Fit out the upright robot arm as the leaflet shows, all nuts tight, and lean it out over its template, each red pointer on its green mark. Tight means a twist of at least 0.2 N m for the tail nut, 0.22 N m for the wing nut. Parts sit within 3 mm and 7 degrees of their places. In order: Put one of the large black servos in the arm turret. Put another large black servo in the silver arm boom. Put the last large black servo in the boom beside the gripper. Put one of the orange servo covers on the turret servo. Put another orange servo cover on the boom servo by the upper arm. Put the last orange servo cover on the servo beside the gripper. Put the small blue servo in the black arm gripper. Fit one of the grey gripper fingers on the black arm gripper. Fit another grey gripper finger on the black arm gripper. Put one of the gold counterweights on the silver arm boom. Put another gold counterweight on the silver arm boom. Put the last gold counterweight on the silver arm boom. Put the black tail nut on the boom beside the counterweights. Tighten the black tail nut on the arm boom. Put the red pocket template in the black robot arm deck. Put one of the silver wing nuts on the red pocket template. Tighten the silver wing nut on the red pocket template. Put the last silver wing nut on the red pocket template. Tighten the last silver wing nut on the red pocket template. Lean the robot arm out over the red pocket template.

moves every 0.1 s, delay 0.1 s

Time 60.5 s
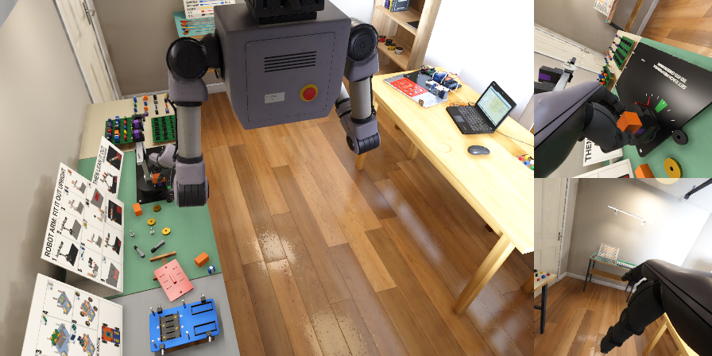C544 R541680598462586534496462592096t515488623i526605624m505606625r484606622l460602603e580691492 L391758514458590490529503404021t515471624i522436625m505436625r488457556l472460551e448687426

L500506500
L500506500
L500505501
L500505500
L500506500t504476492i499513496m500510496
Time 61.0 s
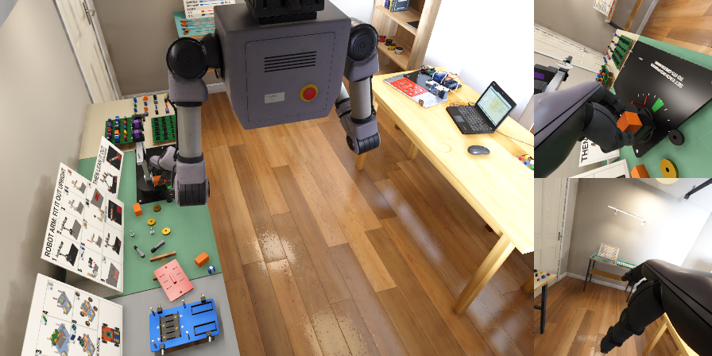C544 R541680598462586534496462592096t515488623i526605624m505606625r484606622l460602603e580691492 L391761514457590490529503404021t515471624i522436625m505436625r488457556l472460551e448688427

hold
L500502500
hold
hold
L500500500
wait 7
Lt504479493i499511496m500508497
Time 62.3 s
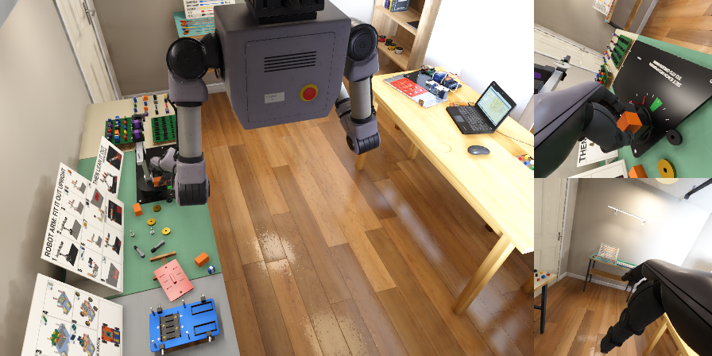C544 R541680598462586534496462592096t515488623i526605624m505606625r484606622l460602603e580691492 L391762514457590490529503404022t515472624i522436625m505435625r488457556l472460551e448688428

Lt502490498i500505499m500504499
Lt500501500i500499500m500500501
Lm500499500
Li500499500
Lt500500499i500499500m500499499
L500500500t500501500i500498500m500498500
Lt500505500i501494500m500494500r500501502l500501501
Lt500509500i501492500m500492500r500501505l500501504
Lt500506500m500494500r500503506l501502505
Lr500502506l501502505
